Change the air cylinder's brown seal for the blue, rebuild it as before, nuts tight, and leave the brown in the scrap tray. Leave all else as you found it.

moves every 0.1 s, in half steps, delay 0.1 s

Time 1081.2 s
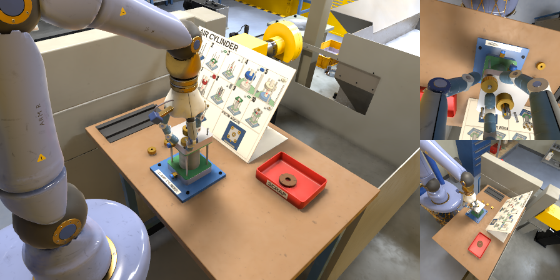C539 R489622393500600501457499590035t500475646i522513647m478513646e444525334

hold
R500500500500500500500i499500500
Rt500504500i496498500m504498500
hold
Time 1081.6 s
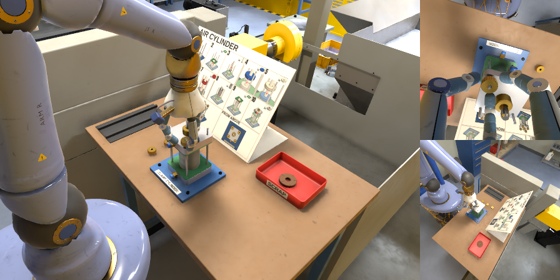C539 R489622393500600500457500590034t500475646i522513647m478513646e444525334

Ri496498500
Rt500501500i498499499
Rt500511495i485491492m515491492
Rt500524488i471483480m529483480
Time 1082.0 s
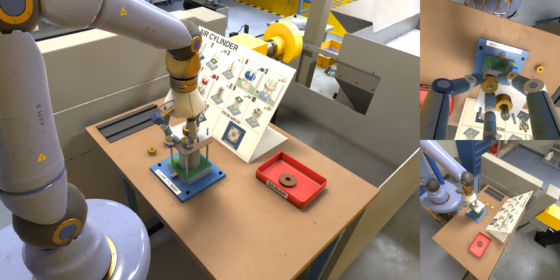C539 R489622393500600500457500590023t500480645i516509645m483510646e444525334

Rt500527484i468481475m533481474
R500498500500502500500t500521489i474486482m527485482
R500498500500528500500t500519490i475487484m526486483
R500498500500564500500t500518490i476488484m525487484
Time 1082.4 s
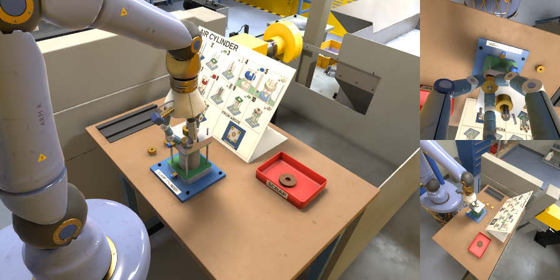C539 R489622393500600500465500594020t500482645i515508645m484509645e444525335

R500498500500586500500
R500498500500594500500t500521489i473486481m528485481
R500498500500594500500t500523487i470485478m530483478
R502498500500588500500t500524485i469484476m531482476
